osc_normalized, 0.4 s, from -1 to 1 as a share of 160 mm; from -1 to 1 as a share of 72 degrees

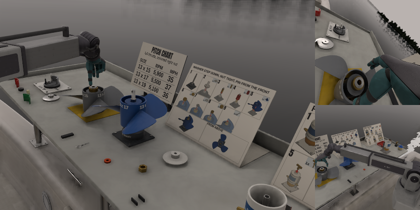R 856 116 980, 0 0 -100, 87 50 0, 93, tips 15 -7 122, 24 102 119, 6 103 123, -8 32 79, -19 33 73. Base. Camera -207 -883 1470, 79 48 -39, 53 -85 4

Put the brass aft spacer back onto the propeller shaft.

[-0.011, -0.004, -0.071, 0.000, 0.000, 0.000, -0.40, 0.000, 0.085, 0.001, 0.000, -0.054, 0.012, 0.000, -0.087, 0.000, 0.000, 0.000, 0.000, 0.000, 0.000, 0.000, 0.000, 0.000, 0.000]
